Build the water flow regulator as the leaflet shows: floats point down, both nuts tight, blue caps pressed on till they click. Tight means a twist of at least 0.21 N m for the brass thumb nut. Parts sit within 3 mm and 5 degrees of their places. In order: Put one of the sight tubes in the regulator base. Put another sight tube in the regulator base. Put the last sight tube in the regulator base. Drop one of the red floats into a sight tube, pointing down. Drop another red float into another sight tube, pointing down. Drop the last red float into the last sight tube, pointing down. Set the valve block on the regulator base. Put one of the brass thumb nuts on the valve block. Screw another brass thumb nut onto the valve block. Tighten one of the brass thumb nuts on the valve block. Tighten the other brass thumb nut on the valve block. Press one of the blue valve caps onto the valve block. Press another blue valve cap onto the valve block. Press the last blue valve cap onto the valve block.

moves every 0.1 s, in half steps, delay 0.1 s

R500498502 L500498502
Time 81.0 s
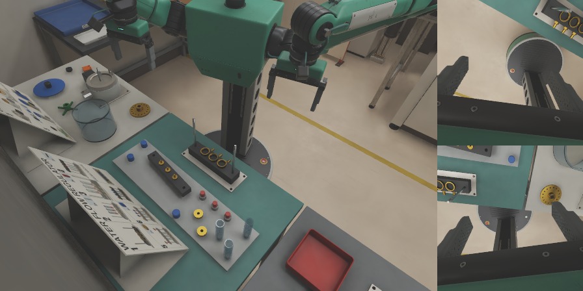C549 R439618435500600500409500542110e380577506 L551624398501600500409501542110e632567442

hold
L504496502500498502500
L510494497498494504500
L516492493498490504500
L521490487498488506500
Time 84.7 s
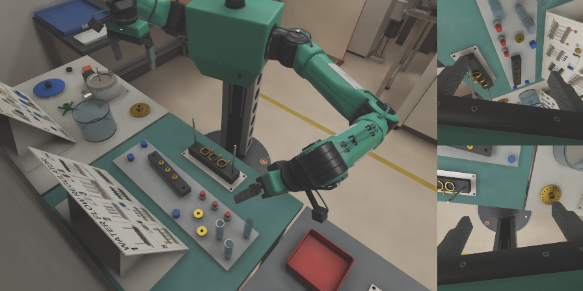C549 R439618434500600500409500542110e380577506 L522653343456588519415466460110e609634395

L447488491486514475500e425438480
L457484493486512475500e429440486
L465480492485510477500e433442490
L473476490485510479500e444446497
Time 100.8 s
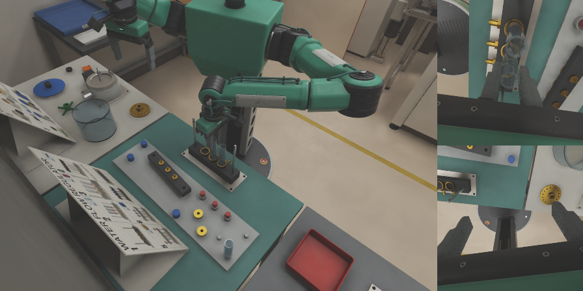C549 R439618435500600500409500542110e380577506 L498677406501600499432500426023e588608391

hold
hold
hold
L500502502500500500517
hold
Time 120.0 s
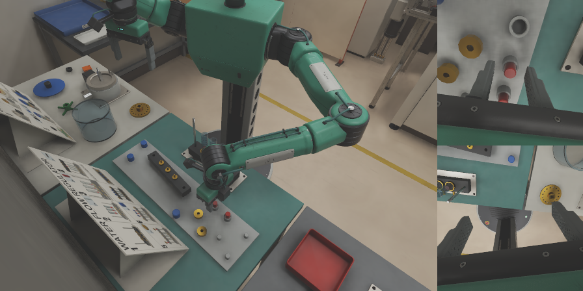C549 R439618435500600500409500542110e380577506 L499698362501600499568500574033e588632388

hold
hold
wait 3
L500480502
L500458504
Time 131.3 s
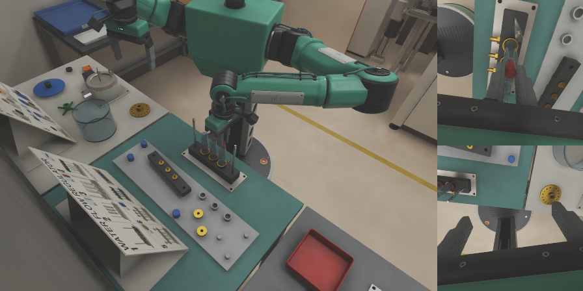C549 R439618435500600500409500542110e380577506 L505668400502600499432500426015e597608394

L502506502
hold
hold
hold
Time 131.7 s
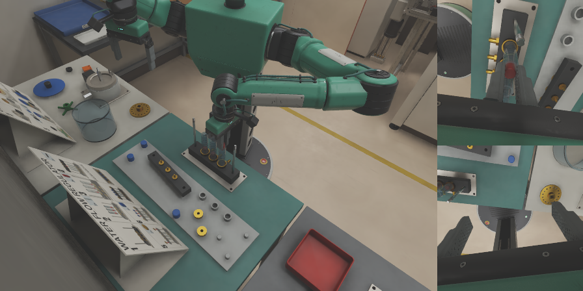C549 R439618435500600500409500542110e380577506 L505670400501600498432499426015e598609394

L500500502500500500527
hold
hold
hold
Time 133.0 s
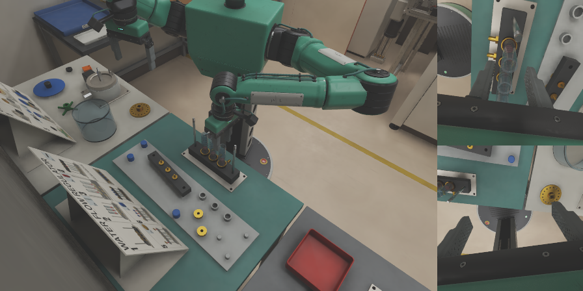C549 R439618435500600500409500542110e380577506 L504668399501600498432499426042e597608394

L411500489500508500500e407494484
L403510488500506500500e401502486
L403520488500506500500e401508490
L407524488500508500500
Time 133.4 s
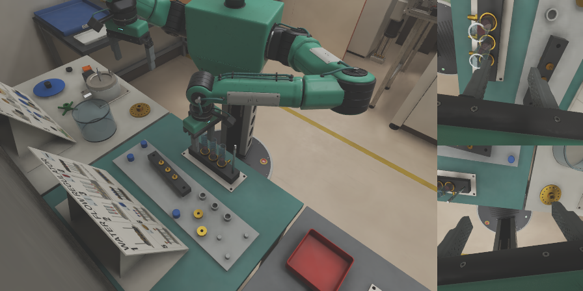C549 R439618435500600500409500542110e380577506 L487668397501600499429500429052e580606391

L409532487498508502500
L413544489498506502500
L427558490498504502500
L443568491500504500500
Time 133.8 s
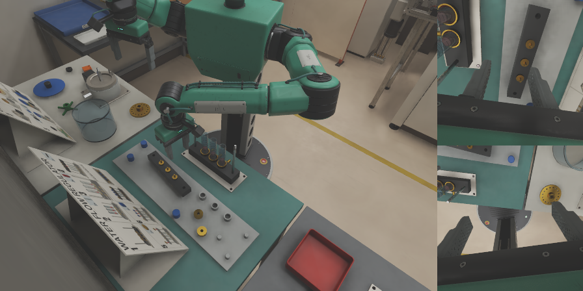C549 R439618435500600500409500542110e380577506 L468675394501600499426500433052e560610390

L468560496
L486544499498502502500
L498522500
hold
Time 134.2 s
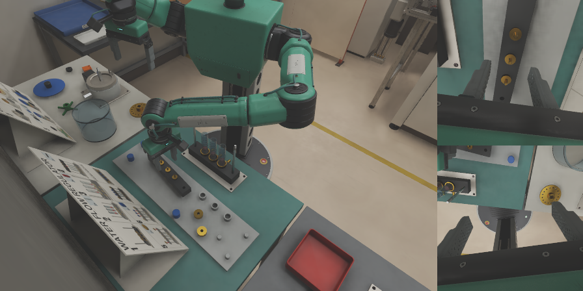C549 R438618435500600500409500542110e380577506 L459687393501600499424500435052e551618390

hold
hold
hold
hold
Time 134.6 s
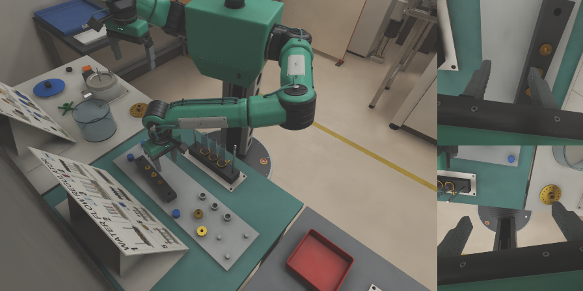C549 R439618435500600500409500542110e380577506 L459688393501600498424499435052e551618390

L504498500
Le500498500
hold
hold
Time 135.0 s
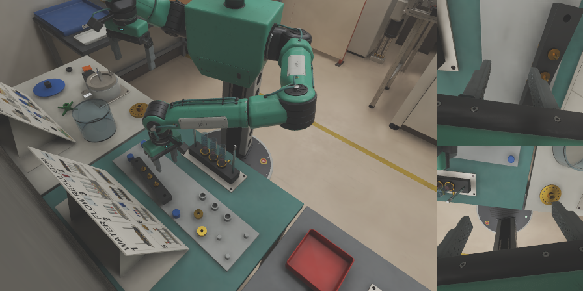C549 R439618435500600500409500542110e380577506 L459688393501600498424499435052e551618390

hold
hold
L490494495
L473492486500502500500
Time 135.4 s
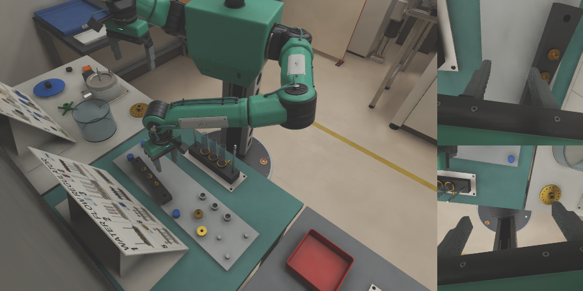C549 R439618435500600500409500542110e380577506 L459688392501600498424499435052e551618390

L448490475
L434492470500504500500
L444498475
L469508484500502500500
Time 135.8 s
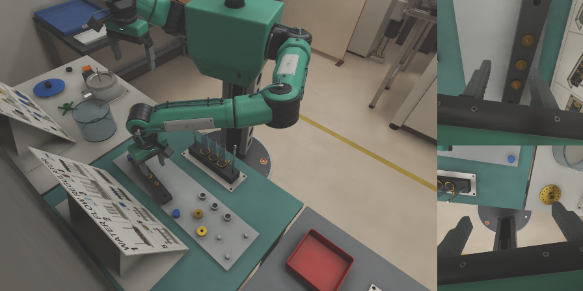C549 R438618435500600500409500542110e380577506 L448687387501600499423500437052e542619392

L490508493
hold
hold
hold
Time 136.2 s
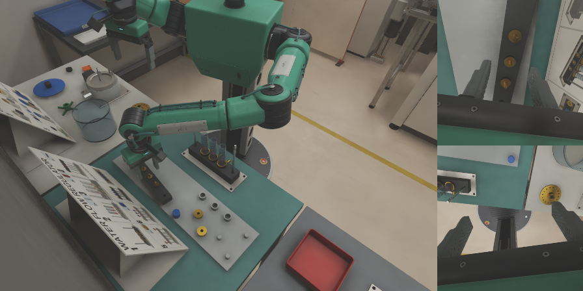C549 R439618435500600500409500542110e380577506 L445688385501600499422500437052e537621393

L502510502e496500502
L502524502
L502538502
L502548500
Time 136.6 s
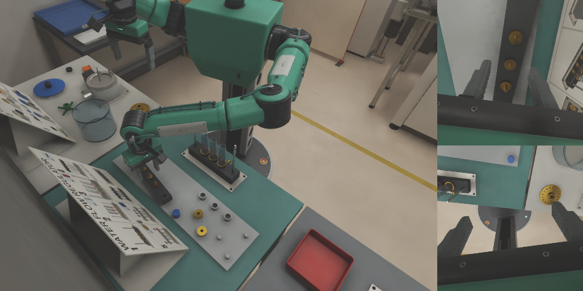C549 R438618435500600500409500542110e380577506 L445692386501600499422500437052e537621393

L502544500
L502532502
L502514502
L502504504
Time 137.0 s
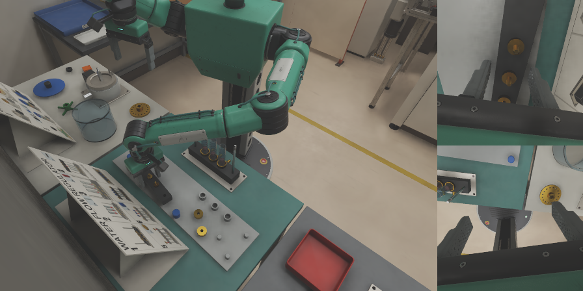C549 R438618435500600500409500542110e380577506 L445700385501600499422500437052e536626393

hold
L502498502500500500460
L502498500500500500460
L502498502500500500460
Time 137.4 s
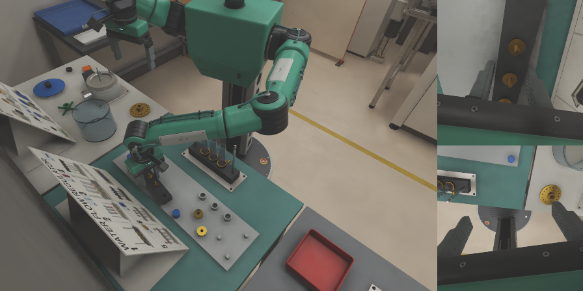C549 R439618435500600500409500542110e380577506 L445700386501600499422500437035e536627393

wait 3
L504478502
L508456504
L527428510500498502500e528456494
L549412519500496500500
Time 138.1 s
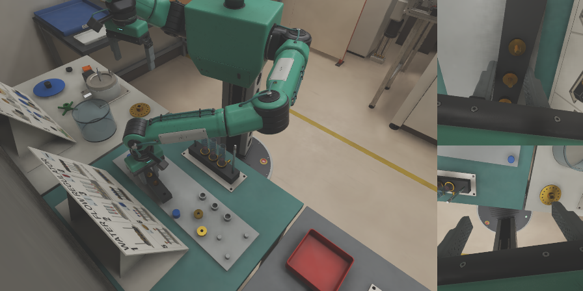C549 R438618435500600500409500542110e380577506 L445697386501600499422500437036e537625393

L566408524500496500500
L576418529500494500500
L582424531500494500500
L584428533500494500500
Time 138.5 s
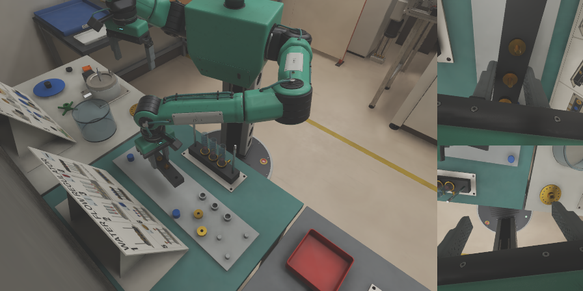C549 R439618435500600500409500542110e380577506 L457680390501600498425499434036e550614391

L586430533502494500500e578462499
L588434535502492498500e580462503
L590436537500492498500e581466507
L590440537500492500500e583472511
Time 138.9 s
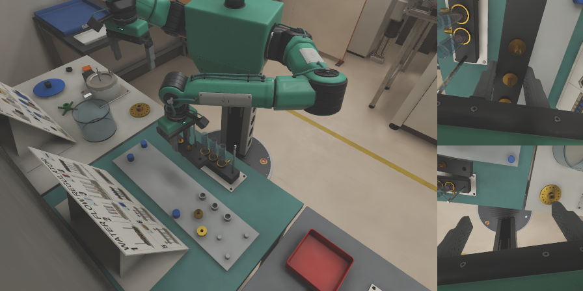C549 R439618435500600500409500542110e380577506 L475666397501600498428499431036e568605390

L590448537500492500500e583478513
L586460535502494498500e579486513
L564484524502496498500e557494511
L537504514
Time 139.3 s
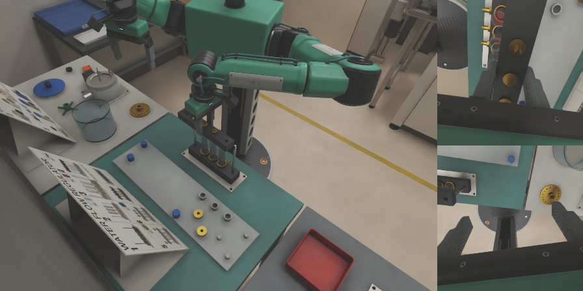C549 R439618435500600500409500542110e380577506 L493656404501600498431499427036e585600393

L514508507500498500500
hold
hold
hold
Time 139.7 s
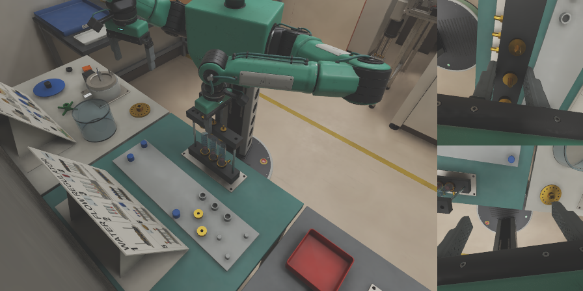C549 R439618434500600500409500542110e380577506 L498657406501600499432500426036e590600394

hold
hold
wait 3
L500502504
L500508504
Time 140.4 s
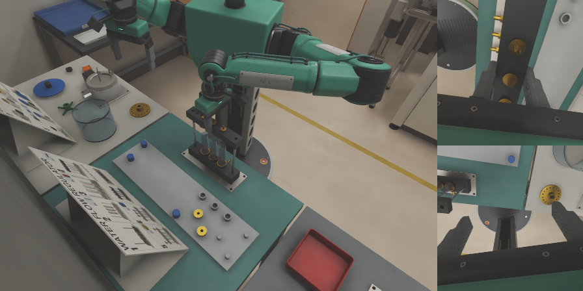C549 R439618435500600500409500542110e380577506 L498657406501600499433500426036e590600394

L500512502
L500510502
L502508504
L502506504
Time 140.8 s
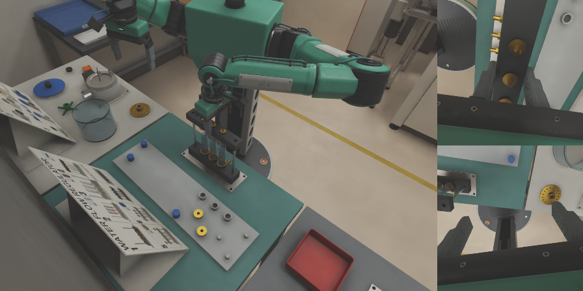C549 R439618435500600500409500542110e380577506 L498659406501600499433500426036e590602394

hold
L500500502
hold
hold
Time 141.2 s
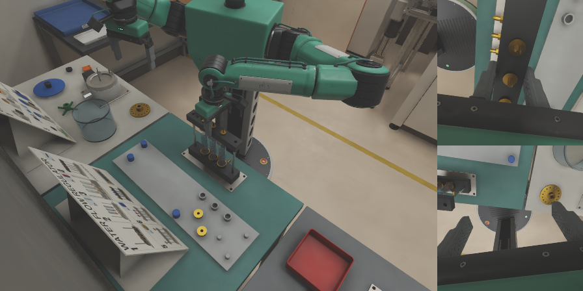C549 R439618435500600500409500542110e380577506 L498661406501600499433500426036e590602393

L502504502
L502516502
L500528502
L500534502
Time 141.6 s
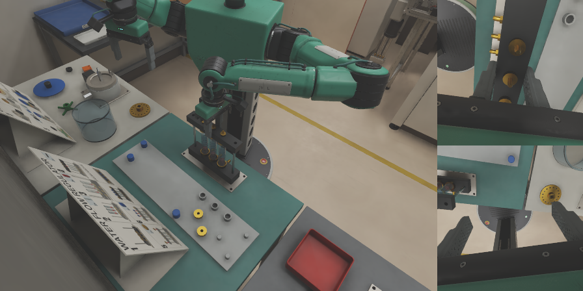C549 R439618435500600500409500542110e380577506 L498663406501600499433500426036e590603393

L500530502
L502522502
L502510502
hold
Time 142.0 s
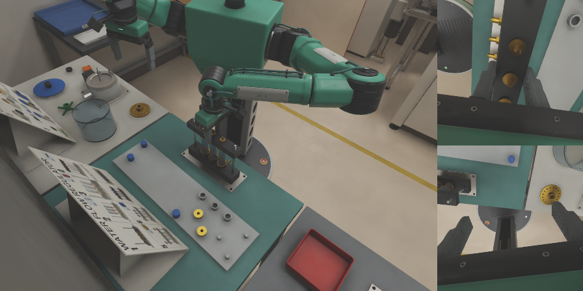C549 R439618435500600500409500542110e380577506 L498669406501600499432500426036e589607392

hold
hold
L500502502500500500516
hold
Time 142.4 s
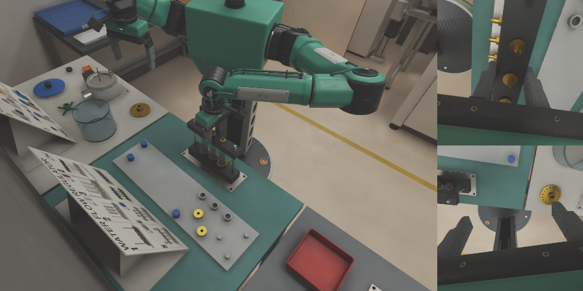C549 R439618435500600500409500542110e380577506 L498670406501600499432500426039e589607392

hold
hold
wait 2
R496482506 L502478502
R489464513 L502458500
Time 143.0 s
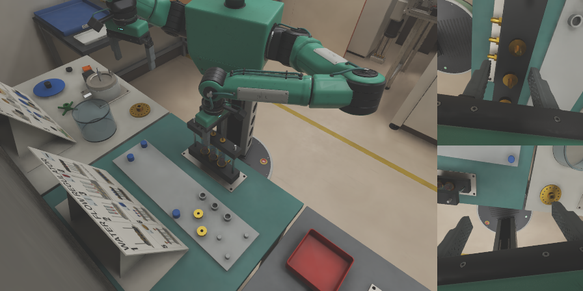C549 R439618435500600500409500542110e380577506 L498670406501600499432500426052e589607392

R481444521 L500438492500498500500
R475434526e500486526 L495432476500498500492e494470508
R479452521e499488522 L487448445500494500500
R487478515 L481476415500490500500
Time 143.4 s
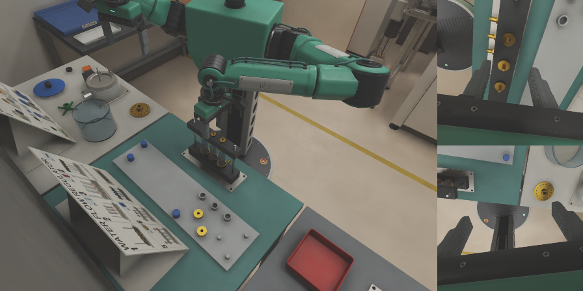C549 R434606439500600500409500542110e380575510 L497657402500600499433499425044e590602393

L480502397500488498500
L480516393500488500500
L480526397498490500500
L480538401498490500500e461524488
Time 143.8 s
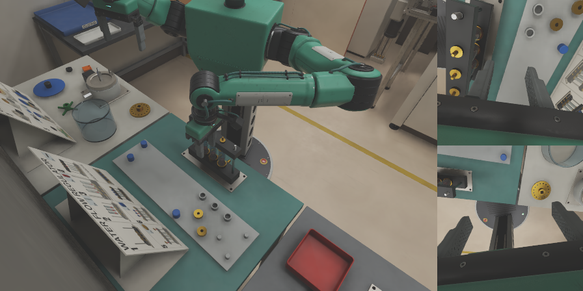C549 R433606439500600500409500542110e379575512 L492658381501600500440500420044e585604392

L481552411498490500500e461528488
L483568419498490500500e463538488
L486584435498494500500e465546488
L491596448498494500500e471548490
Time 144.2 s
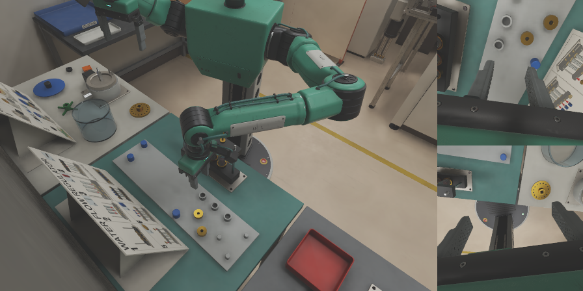C549 R433606440500600500409500542110e380574512 L488670362502600500446501416044e578610390

L494604466
L497604478
L497584490498500502500
L500556498
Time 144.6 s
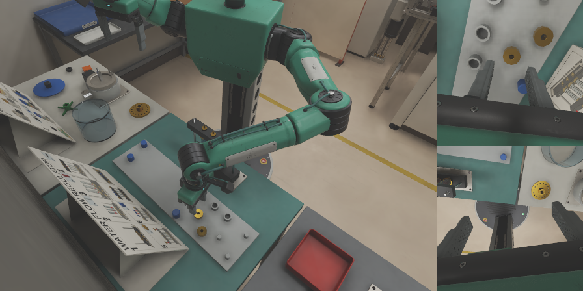C549 R433606440500600500409500542110e380575512 L487691355502600500447501415044e573620388

L500528502
hold
hold
L502498502
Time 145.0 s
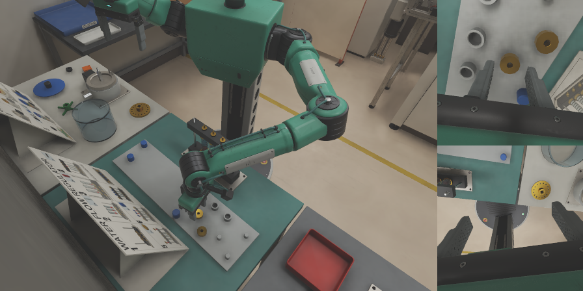C549 R433605440500600500409500542110e380575512 L486697355501600499447500415044e573625387

hold
hold
R502496504
hold
hold
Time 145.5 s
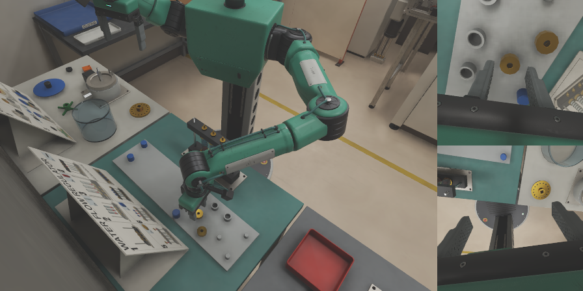C549 R433605440500600500409500542110e380575512 L487697355501600499447500415044e573625387

hold
L500510502
L500522502
L502528502e490512499
L502524500
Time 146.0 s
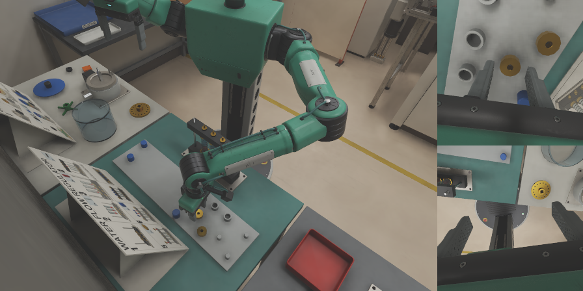C549 R433605440500600500409500542110e380574512 L486699355501600499447500415044e573626387

L502514502
hold
hold
L500498502500500500460
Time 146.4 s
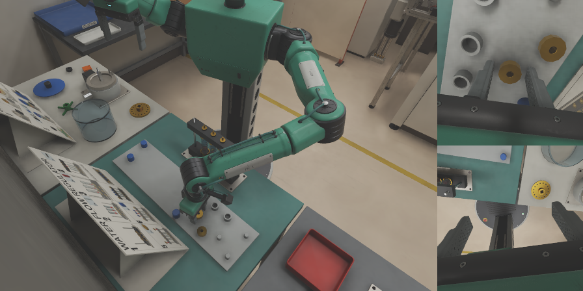C549 R433605440500600500409500542110e380574513 L487703355501600499447500415044e572627387

L500498502500500500460
L500498502500500500471
hold
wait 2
L502478502
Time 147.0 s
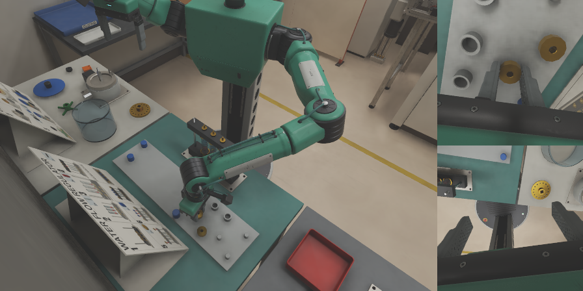C549 R433605440500600500409500542110e380574513 L486703355501600499447500415027e572627387

L502456506
L499428520
L496412540500504500500e508452506
R502498504 L496408558500506500500
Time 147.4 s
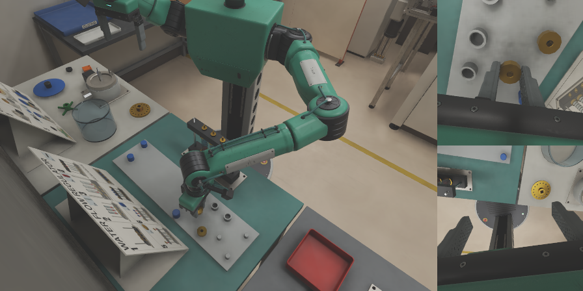C549 R433605440500600500409500542110e380574513 L486695357501600499447500415027e574623387

L496416572500508498500
L495426582500510500500
L493432589502510500500
L492438593502510500500
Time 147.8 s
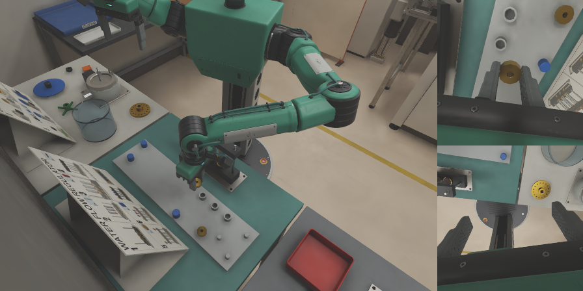C549 R433605440500600500409500542110e380575512 L485678370501600498442499418027e577613389

L490444597502510500500e496462508
L492448601500512500500
L492450601500512500500
L492452603502512500500
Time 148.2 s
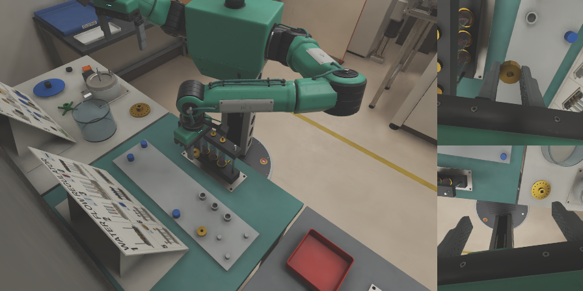C549 R433605440500600500409500542110e380574512 L484666390500600498436499423027e577605391

L492456603502510500500
L492464603502510500500
L492476597502510498500
L494494570500508500500e474484506
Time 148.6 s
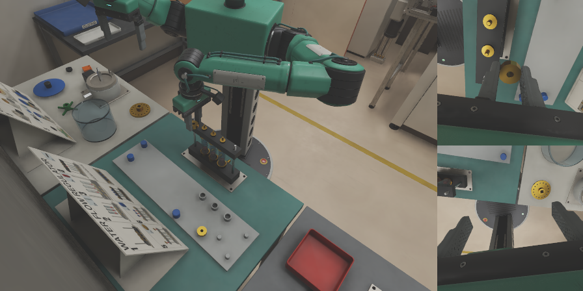C549 R433605440500600500409500542110e380574512 L482657411500600498431499428027e573600392

L497508542500506500500
L501510518
hold
hold
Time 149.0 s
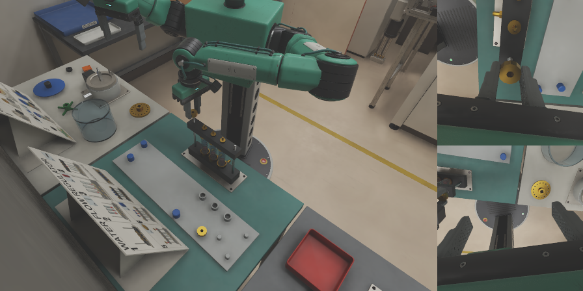C549 R433605440500600500409500542110e380575512 L481658421501600498427500431027e569597393

hold
L502504502
L502510502
L502516502
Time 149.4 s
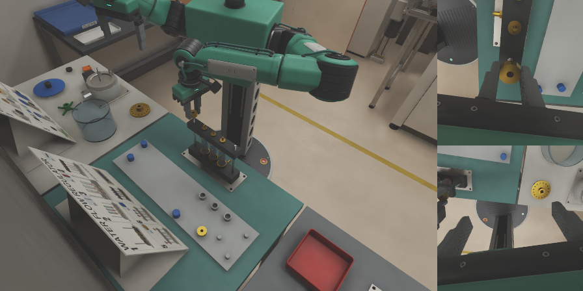C549 R433605440500600500409500542110e380574512 L481658421501600499428500431027e569598393

L502518500
L502518500
L502518502500500502500
L502510504
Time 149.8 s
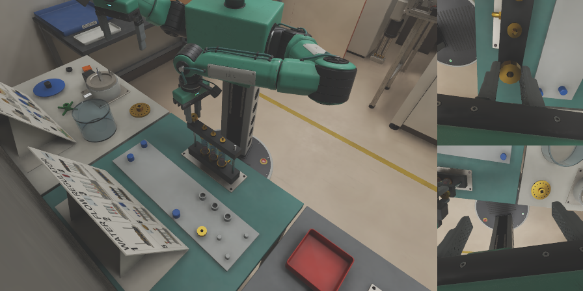C549 R433605440500600500409500542110e380575512 L481662421501600499427500431027e569600392

hold
hold
L500502502500500500517
hold
hold
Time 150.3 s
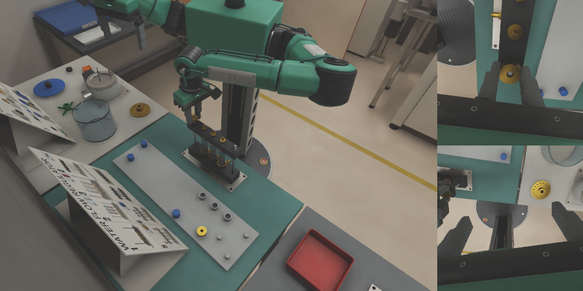C549 R433605440500600500409500542110e380575512 L481663421500600499428500431028e569600392

L502500502
hold
L502498502
hold
hold
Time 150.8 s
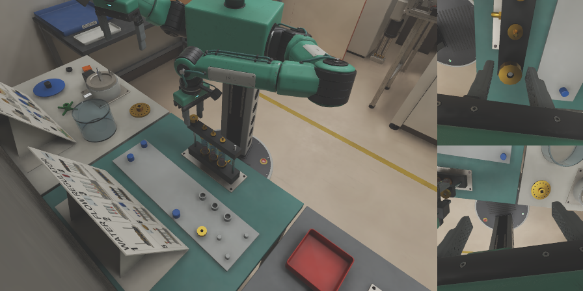C549 R433605440500600500409500542110e380575512 L481664421500600499427500431044e569601392

L502480502
L502462496
L504458474
L509468447500502500500
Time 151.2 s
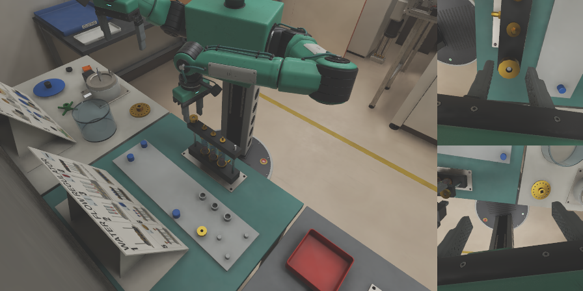C549 R433605440500600500409500542110e380574512 L481659420500600499428499431044e569599392

L511488419500504500500
L514510401500506500500e528520494
L516526393500506500500
L516534395498504500500
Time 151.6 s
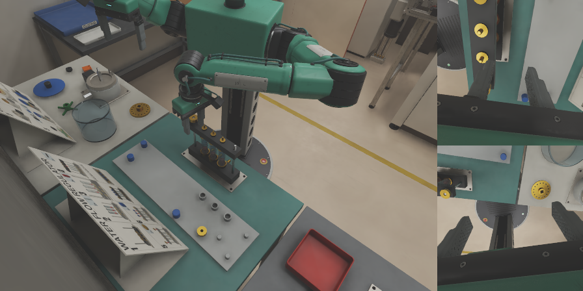C549 R433605440500600500409500542110e380575512 L483658402501600499425500433044e575601392

L514538397498504500500
L512540399498506500500
L512544399498506500500e500530492
L512546399498504500500e494530492
